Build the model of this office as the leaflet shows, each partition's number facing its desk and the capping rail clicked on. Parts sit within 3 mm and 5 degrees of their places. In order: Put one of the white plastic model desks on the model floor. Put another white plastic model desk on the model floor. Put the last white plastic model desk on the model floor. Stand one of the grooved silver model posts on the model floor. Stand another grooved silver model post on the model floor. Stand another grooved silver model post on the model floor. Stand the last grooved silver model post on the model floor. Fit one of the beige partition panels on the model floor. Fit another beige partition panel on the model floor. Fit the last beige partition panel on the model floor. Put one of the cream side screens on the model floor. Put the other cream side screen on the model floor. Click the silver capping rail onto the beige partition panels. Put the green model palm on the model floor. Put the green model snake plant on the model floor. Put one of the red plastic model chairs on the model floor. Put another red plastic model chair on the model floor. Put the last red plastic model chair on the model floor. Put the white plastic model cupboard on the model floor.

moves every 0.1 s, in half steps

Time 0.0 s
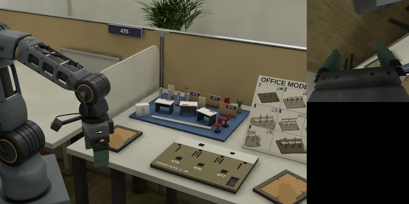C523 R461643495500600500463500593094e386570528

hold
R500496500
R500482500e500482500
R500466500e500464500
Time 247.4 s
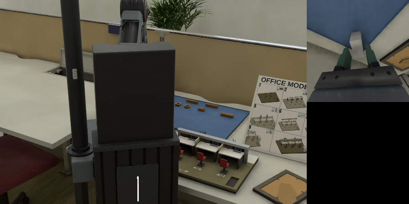C523 R486685686500600500522500402040e480567635

R499512502
R499516502500502500500
R502518501
R500518500
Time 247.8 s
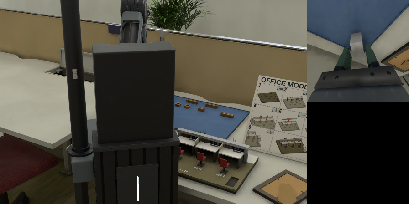C523 R486688686500600500521500402040e481569637

R500516500
R499514502
R500510500
hold
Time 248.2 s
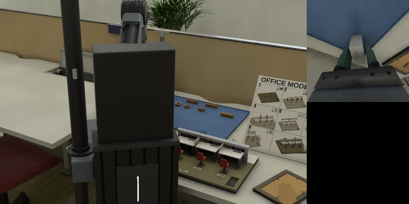C523 R486691687500600500521500402040e481571638

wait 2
R500500500
R500500500500500500496
hold
R500500500500500500496
R500500500500500500505
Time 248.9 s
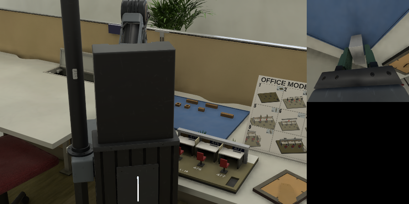C523 R486691686500600500521500402035e481571638

R500500500500500500505
hold
R500500500500500500496
hold
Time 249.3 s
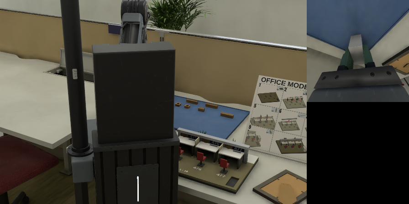C523 R486691686500600500521500402028e481571638

R500500500500500500496
hold
R500500500500500500496
R500496500500500500505
R500492500
R500486500
R500484500
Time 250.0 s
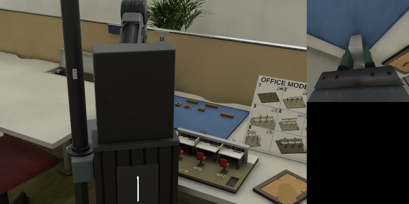C523 R486689686500600500521500402028e481570638

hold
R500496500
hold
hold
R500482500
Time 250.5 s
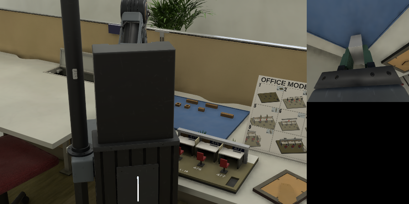C523 R486688686500600500521500402028e481569637

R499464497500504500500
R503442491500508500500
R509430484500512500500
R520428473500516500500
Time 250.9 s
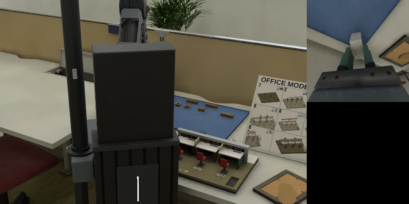C523 R486677685500600501516501401028e480563629

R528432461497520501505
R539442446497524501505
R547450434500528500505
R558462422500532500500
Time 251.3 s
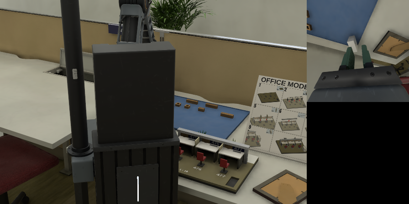C523 R494665674500600501499501400023e482554615

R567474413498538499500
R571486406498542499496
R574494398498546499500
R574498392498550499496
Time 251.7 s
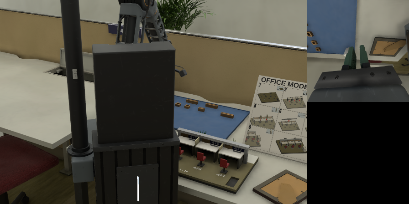C523 R508661655499600501470500405014e484550601

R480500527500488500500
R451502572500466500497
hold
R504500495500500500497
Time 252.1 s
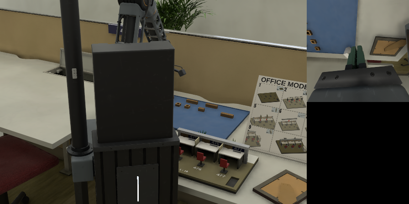C523 R506661659499600500475500403003e484550603

hold
R494504506500500500540
R487506515500496500500
R476512528498492499500
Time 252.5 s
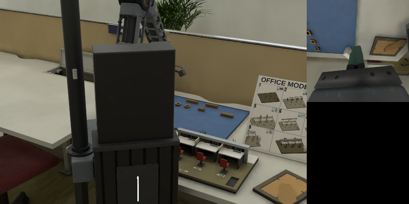C523 R505661659499600501475500403000e484550604

R460520544496488501500
R447528556493484502500
R435534569491478501500
R426542577489472501500
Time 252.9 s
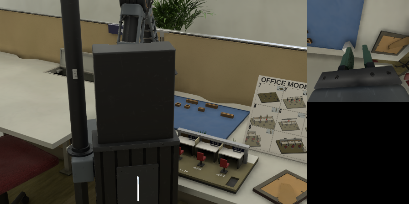C523 R494667670499600495487495401031e483555616

R432550570491472501500
R446554556491476501500
R461554540493482502500
R476550528496486501500
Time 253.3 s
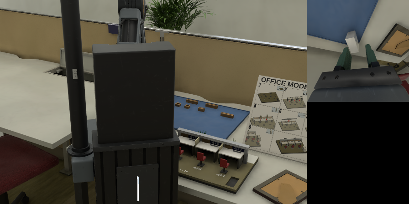C523 R482677683500599488504488401040e479565632

R489540515
R497528508
hold
R500504500
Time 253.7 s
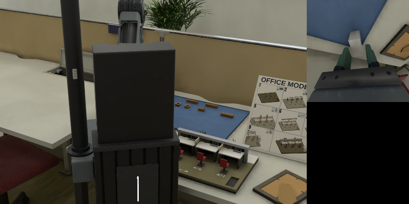C523 R481684685501599487508487401040e478569637

R500500500500498500500
hold
hold
R503504499
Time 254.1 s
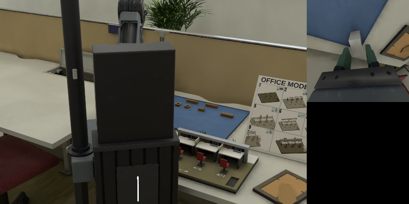C523 R481684685501599487508487401040e478569637

R504510499
R504516499
R502518501
R501520498
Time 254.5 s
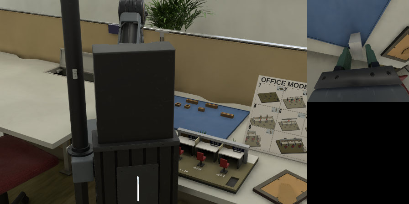C523 R482687685501599487508487401040e478571638

R501520498
R501516498
R500512500
hold
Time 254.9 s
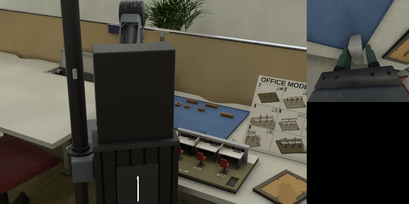C523 R482690684501599487508487401040e478573640

R500502500
hold
hold
R500500500500500500494
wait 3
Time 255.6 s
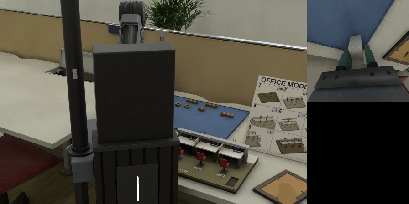C523 R482690684501599487508487401034e478573640

R500500500500500500494
hold
R500500500500500500494
hold
